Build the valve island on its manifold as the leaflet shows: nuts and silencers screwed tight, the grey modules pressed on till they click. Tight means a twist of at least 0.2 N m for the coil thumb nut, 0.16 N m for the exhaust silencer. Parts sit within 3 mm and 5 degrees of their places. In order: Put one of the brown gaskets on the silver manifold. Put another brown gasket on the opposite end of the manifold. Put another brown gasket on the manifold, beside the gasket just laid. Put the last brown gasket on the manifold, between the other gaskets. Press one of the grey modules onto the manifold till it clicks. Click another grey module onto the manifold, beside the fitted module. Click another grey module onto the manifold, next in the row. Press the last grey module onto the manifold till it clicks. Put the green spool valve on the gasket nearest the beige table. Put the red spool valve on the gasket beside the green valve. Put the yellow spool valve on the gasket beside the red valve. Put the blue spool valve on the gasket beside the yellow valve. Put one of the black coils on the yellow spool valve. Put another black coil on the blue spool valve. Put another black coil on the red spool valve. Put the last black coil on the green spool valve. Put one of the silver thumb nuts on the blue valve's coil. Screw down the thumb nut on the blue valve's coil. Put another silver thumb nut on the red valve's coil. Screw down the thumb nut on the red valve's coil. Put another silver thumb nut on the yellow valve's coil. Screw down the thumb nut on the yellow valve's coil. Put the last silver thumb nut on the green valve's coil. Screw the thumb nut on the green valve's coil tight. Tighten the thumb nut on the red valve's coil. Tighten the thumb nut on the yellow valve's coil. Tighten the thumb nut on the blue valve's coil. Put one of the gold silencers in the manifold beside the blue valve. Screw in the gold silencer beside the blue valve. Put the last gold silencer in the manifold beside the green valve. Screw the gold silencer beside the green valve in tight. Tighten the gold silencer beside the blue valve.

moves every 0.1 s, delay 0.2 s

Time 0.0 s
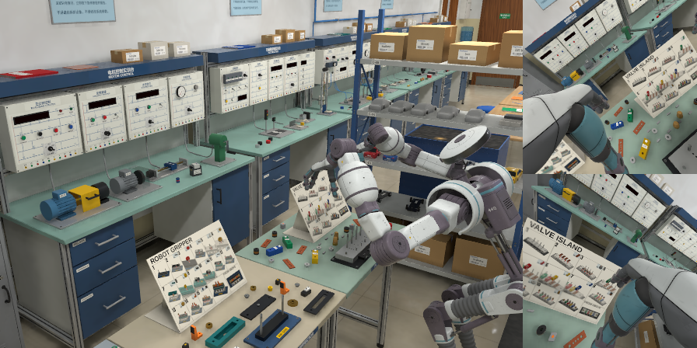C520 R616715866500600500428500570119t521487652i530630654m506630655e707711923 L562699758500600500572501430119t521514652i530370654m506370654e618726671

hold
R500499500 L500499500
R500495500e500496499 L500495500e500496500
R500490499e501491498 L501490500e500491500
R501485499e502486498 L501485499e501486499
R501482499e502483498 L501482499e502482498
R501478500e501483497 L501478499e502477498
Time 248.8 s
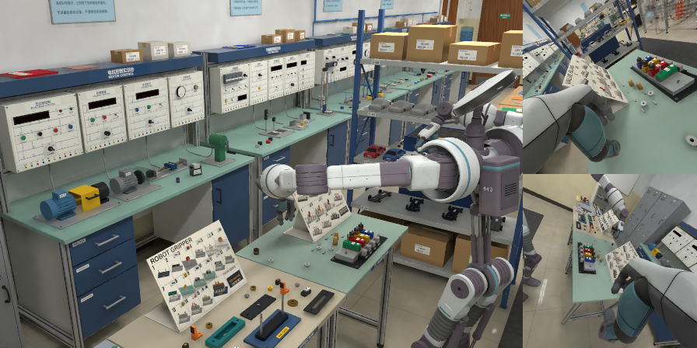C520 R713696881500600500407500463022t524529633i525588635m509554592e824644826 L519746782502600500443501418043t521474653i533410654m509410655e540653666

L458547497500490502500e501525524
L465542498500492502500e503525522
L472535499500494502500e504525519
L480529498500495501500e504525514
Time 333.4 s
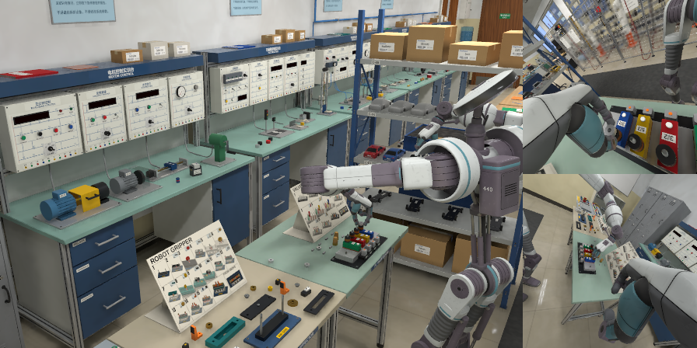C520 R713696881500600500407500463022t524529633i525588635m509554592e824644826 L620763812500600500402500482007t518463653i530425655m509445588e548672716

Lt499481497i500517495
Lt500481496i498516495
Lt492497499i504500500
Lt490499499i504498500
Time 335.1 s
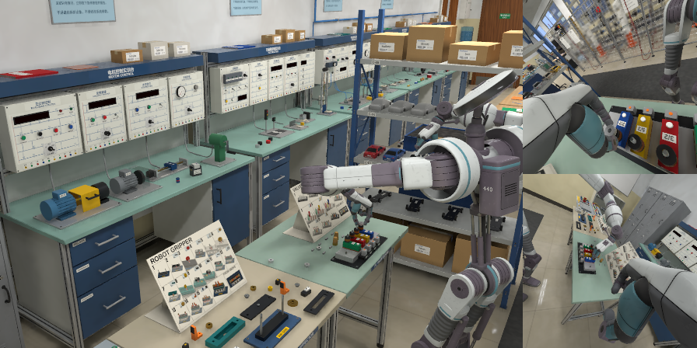C520 R713695881500600500407500463022t524529633i525588635m509554592e824644826 L620763812500600500402500483009t520464653i524424655m509445588e548672716

Lt496481497i504517495
Lt496481497i502518495
L500501500500500500500t499481497i501518495
Li499518495
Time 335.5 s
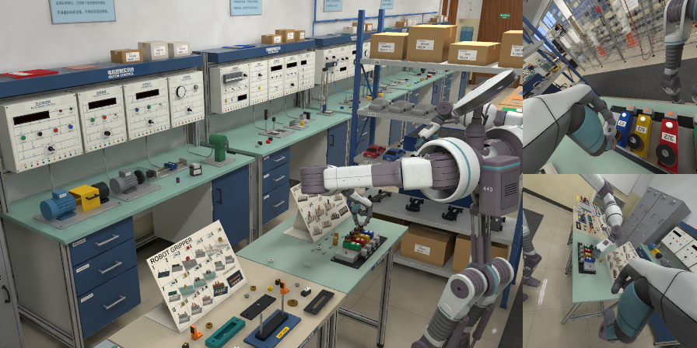C520 R713695881500600500407500463022t524529633i525588635m509554592e824644826 L620763812500600500402500482006t515462653i532425655m509445588e548672716

Lt493496499i503503499
Lt492499499i505499500
Lt492500499i504497500
Lt500504500i500495500
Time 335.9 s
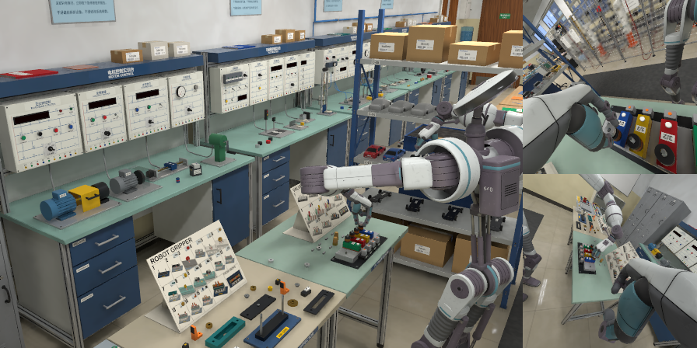C520 R713695881500600500407500463022t524529633i525588635m509554592e824644826 L619763811500600500402500482001t510459654i538431655m509445588e548672715

Lt508508500i492492500
Lt515509500i486491500
Lt515507500i485494500
Lt510500499i491501499
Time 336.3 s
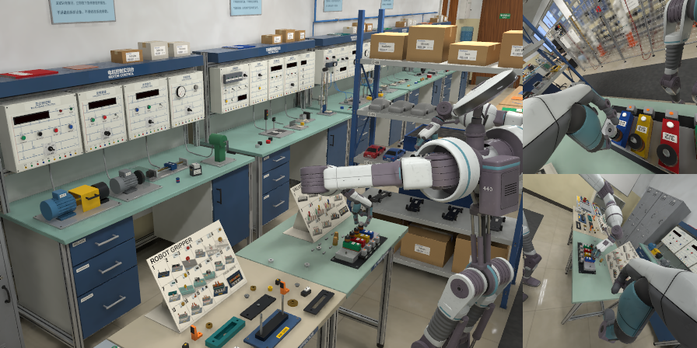C520 R713696882500600500407500463022t524529633i525588635m509554592e824644826 L620763812500600500402500482006t506462653i538425655m509445588e548673716

Lt505491498i497510498
Lt503484496i501516496
Lt499485497i502517496
Li503516496
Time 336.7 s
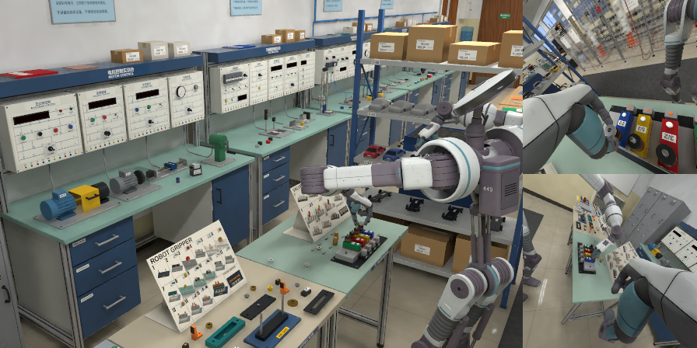C520 R713696881500600500407500463022t524529633i525588635m509554592e824644826 L620763812500600500402500482010t521465652i524423654m509445588e548673716

Lt498485496i504516495
Lt498484496i505516495
Lt497483496i505517494
Lt496482497i504517495
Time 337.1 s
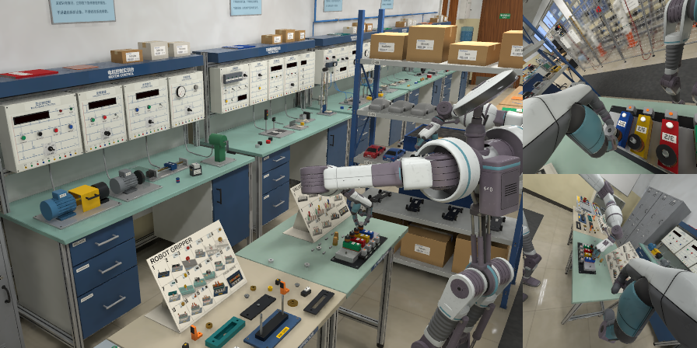C520 R713695881500600500407500463022t524529633i525588635m509554592e824644826 L620763812500600500402500482009t520464653i526424655m509445588e548673715

Lt496481497i503518495
Lt497481497i501518495
Lt500481497i499518495
Lt493496499i502503500
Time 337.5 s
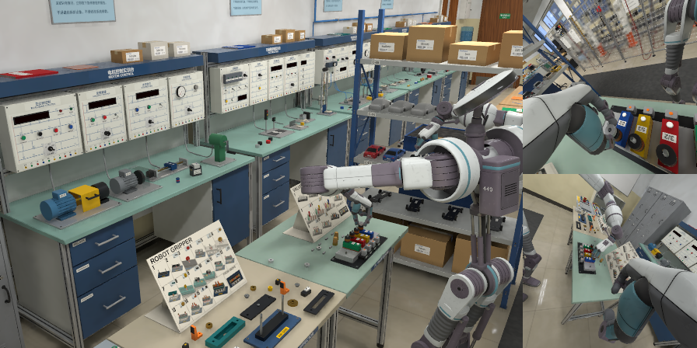C520 R713695881500600500407500463022t524529633i525588635m509554592e824644826 L620763812500600500402500482004t513461653i535427655m509445588e548672715

Lt492498499i503500500
Lt492500499i505498500
Lt498502499i502496499
Lt505507500i495492500
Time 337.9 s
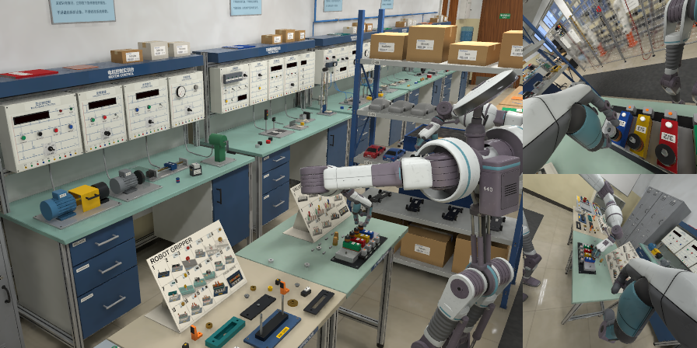C520 R713696881500600500407500463022t524529633i525588635m509554592e824644826 L620763812500600500402500482000t505458653i539430655m509445588e548672715

Lt513509500i488491500
Lt516508500i485493500
Lt512503499i489498499
Lt507495499i495506499
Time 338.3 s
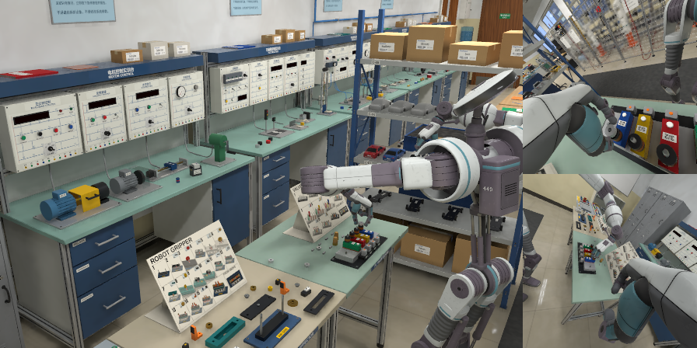C520 R713695881500600500407500463022t524529633i525588635m509554592e824644826 L620763812500600500402500482013t515467653i530420655m509445588e548673716

Lt503487497i499514497
Lt502484497i501516496
L500500500t498485497i502516496
Li504516496
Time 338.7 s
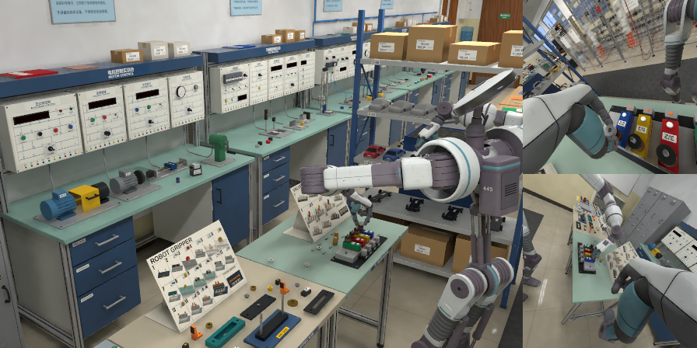C520 R713696881500600500407500463022t524529633i525588635m509554592e824644826 L620763812500600500402500482009t522464652i524423654m509445588e548673716

Lt497484496
Lt497483496i505516495
Lt496482496i504517494
Lt496481497i504517495
Lt496481497i502518495
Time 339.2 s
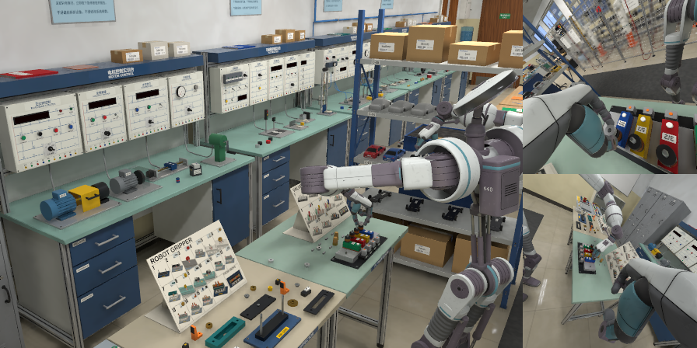C520 R713696881500600500407500463022t524529633i525588635m509554592e824644826 L620763812500600500402500482008t519463653i529424655m509445588e548673715

Lt498481497i501518495
Lt501481497i499518495
Lt493496499i504503499
Lt491499499i505498500
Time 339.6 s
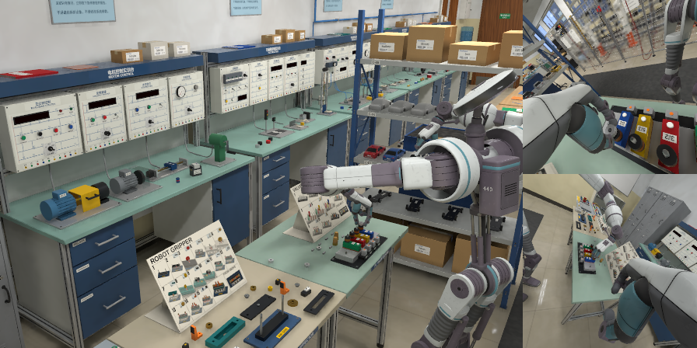C520 R713696881500600500407500463022t524529633i525588635m509554592e824644826 L620763812500600500402500482004t512461654i536428655m509445588e548672716

Lt493501499
Lt501505499i498494500
Lt510509500i491491500
Lt516509500i486491500
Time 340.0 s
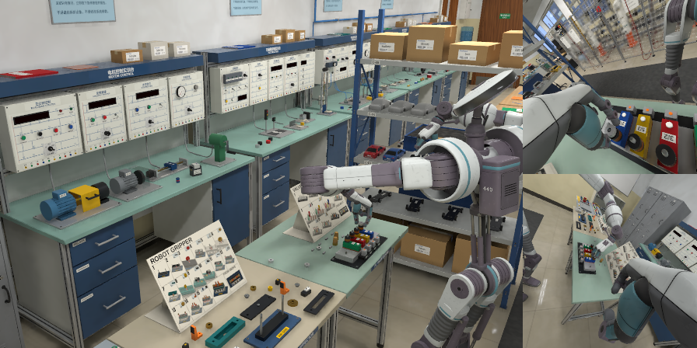C520 R713696881500600500407500463022t524529633i525588635m509554592e824644826 L620763812500600500402500482001t503459653i541429655m509445588e548673716

Lt515505500i487495500
Lt509498499i492503499
Lt504489498i497511498
Lt503484496i501516496
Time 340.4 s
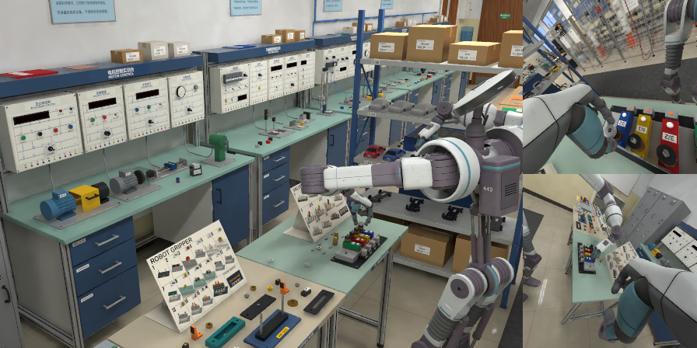C520 R713695881500600500407500463022t524529633i525588635m509554592e824644826 L620763812500600500402500482015t518468653i527420655m509445588e548673716

Lt498485497i502516496
Lt498485496i503516495
Lt497485496i504516495
Lt497484496i505516495
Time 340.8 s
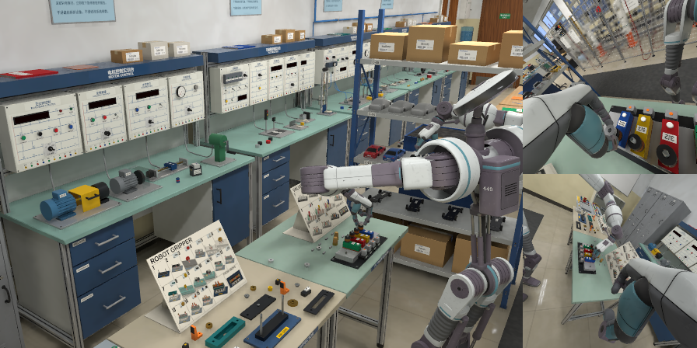C520 R713696881500600500407500463022t524529633i525588635m509554592e824644826 L620763812500600500402500482009t521464653i524424655m509445588e548673716

Lt496483496i505517495
Lt496482497i504517495
Lt496481497i502517495
Lt496480497i500517495
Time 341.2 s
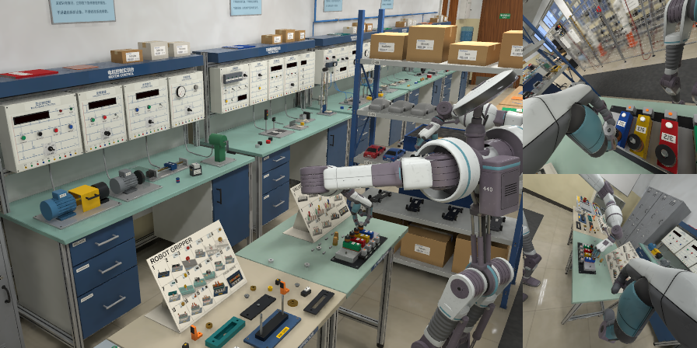C520 R713695881500600500407500463022t524529633i525588635m509554592e824644826 L620763812500600500402500482007t518463653i532426655m509445588e548673715

Lt497480496i499516495
Lt491495498i504502500
Lt490498498i505499500
Lt492500499i505497500
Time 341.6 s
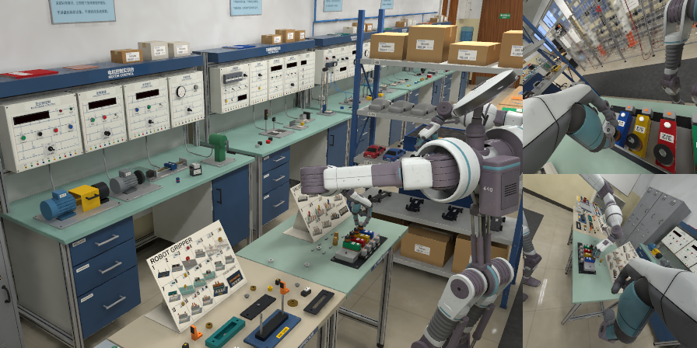C520 R713695881500600500407500463022t524529633i525588635m509554592e824644826 L619763811500600500402500482001t512460654i537431654m509445588e548672715

Lt498503500i500495500
Lt507507500i494492500
Lt514509500i487491500
Lt516508500i485493500
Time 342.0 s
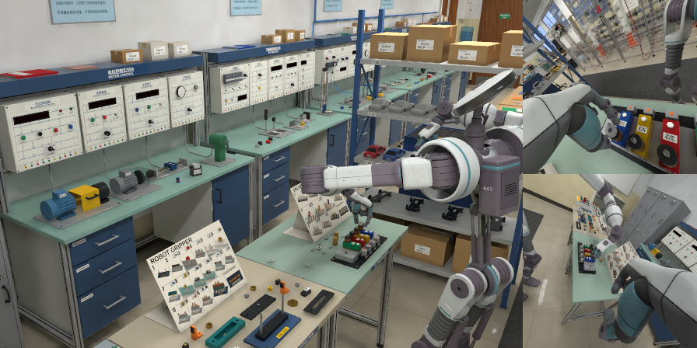C520 R714696881500600500407500463022t524529633i525588635m509554592e824644826 L620763812500600500402500482004t504460653i540427655m509445588e548673716

Lt511502500i490499500
Lt506493498i496508498
Lt503485497i500515497
Lt502484496i501516496
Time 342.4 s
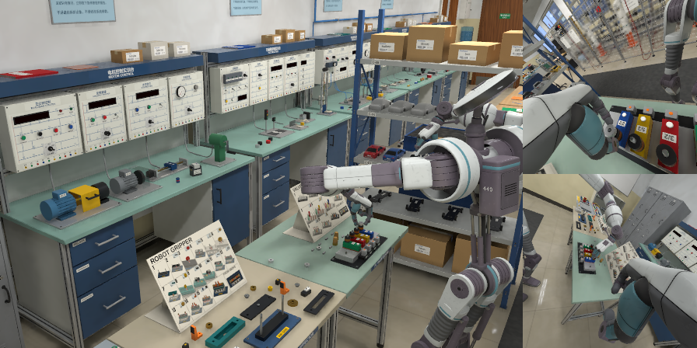C520 R713696881500600500407500463022t524529633i525588635m509554592e824644826 L620763812500600500402500482014t521468653i525420655m509445588e548673716

Lt498485497i502516496
Lt497485497i504515496
Lt497484496i505516495
Lt496483496i505516495
Lt496482496i505517494
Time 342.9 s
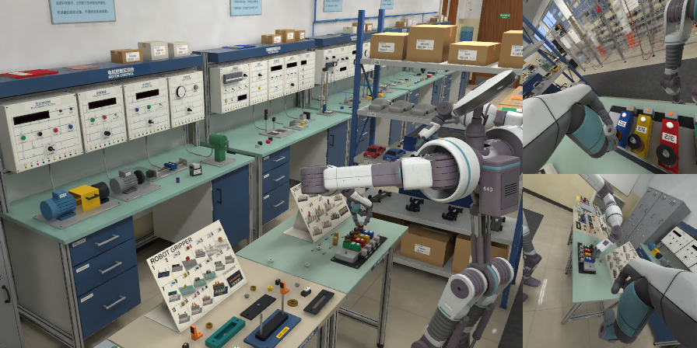C520 R713695881500600500407500463022t524529633i525588635m509554592e824644826 L620763812500600500402500482009t521464653i524424655m509445588e548673716

Lt496481497i504517495
Lt496481497i502518495
Lt497481497
Lt498481496i497514495
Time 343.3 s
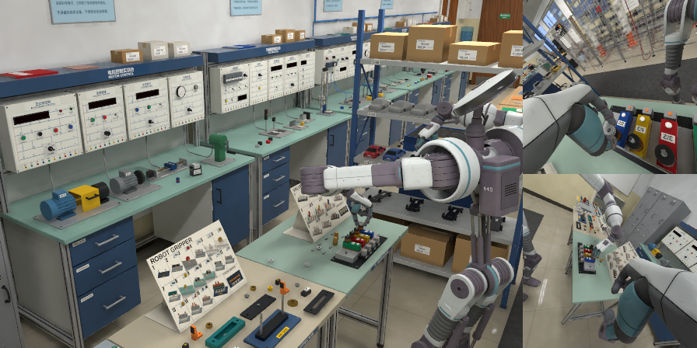C520 R713695881500600500407500463022t524529633i525588635m509554592e824644826 L620763811500600500402500482005t518462653i534427654m509445588e548672715

Lt497489498i499507498
Lt491495498i502500500
Lt489499498i505497500
Lt493501498i502494500
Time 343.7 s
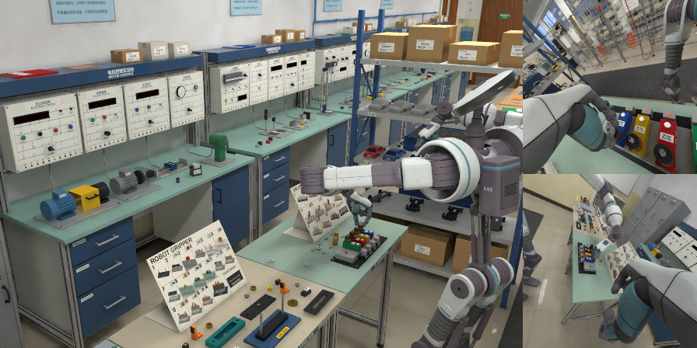C520 R713695881500600500407500463022t524529633i525588635m509554592e824644826 L619763811499600500402499482001t513460655i537432654m509445588e548672715

Lt503506499i496491500
Lt512509500i488490500
Lt516508500i485493500
Lt498499500i501501500
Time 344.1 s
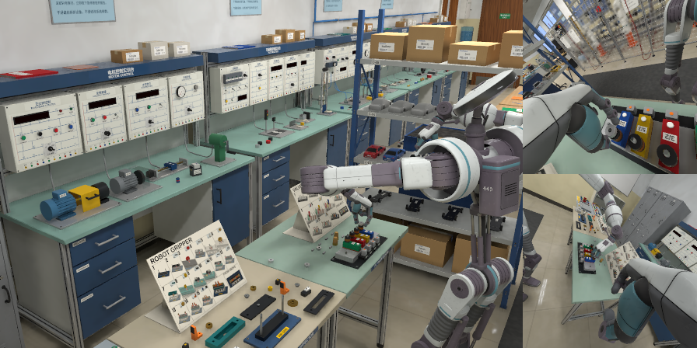C520 R714696881500600500407500463022t524529633i525588635m509554592e824644826 L620763812500600500402500482005t505461652i539426654m509445588e548673716

Lt502499501i499498501m500500503
Lt505500501i495497501m499500505
Lt509502500i492496500
hold
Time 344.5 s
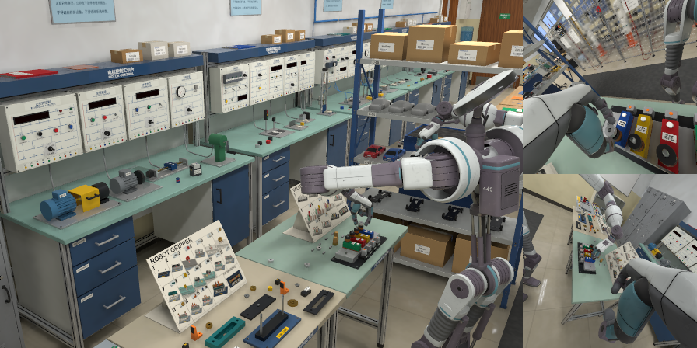C520 R713696881500600500407500463022t524529633i525588635m509554592e824644826 L620763812500600500402500482012t512465653i532421655m509446589e548673716

Li498499500
hold
Lt500496500i499503500
Lt500495500i500506500
Li500506500
